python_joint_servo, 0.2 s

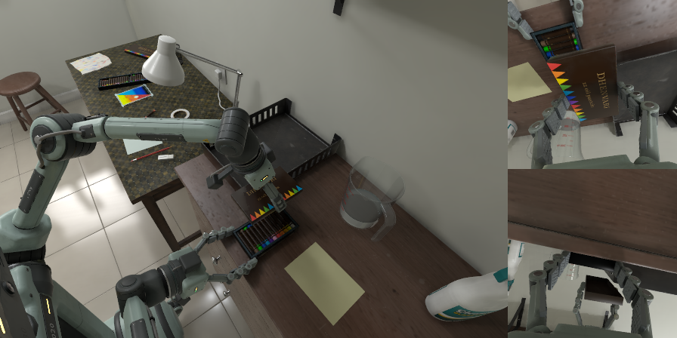R joints 141 31 -117 141 -129 82 -63, 523 -74 965, 94 0 -34, 0 100 0, 84. L joints 138 2 -120 57 -49 85 -134, 634 -27 1050, 31 -1 -95, -1 100 -1, 88. Torso joints 205. Camera 407 -307 1579, 35 52 -78, 82 -57 0
right.servo_j([2.461, 0.538, -2.036, 2.453, -2.249, 1.424, -1.107])
right.gripper.move(0.084)
left.servo_j([2.416, 0.030, -2.090, 1.003, -0.859, 1.487, -2.333])
left.gripper.move(0.088)
torso.move(0.205)

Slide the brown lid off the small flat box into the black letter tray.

right.servo_j([2.460, 0.537, -2.037, 2.453, -2.252, 1.425, -1.106])
right.gripper.move(0.080)
left.servo_j([2.365, 0.062, -2.104, 0.915, -0.890, 1.518, -2.426])
left.gripper.move(0.076)
